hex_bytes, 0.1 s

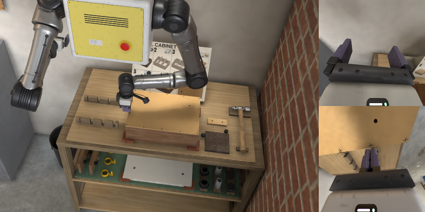R -95 1264 1167, 0 100 0, -11 0 -99, 2. L -450 1025 1415, 7 22 97, 99 8 -9, 94. Base. Camera 1416, 4 73 69, 100 -5 0

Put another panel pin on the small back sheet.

80080080D800800800FFF800800800800800800000800800800
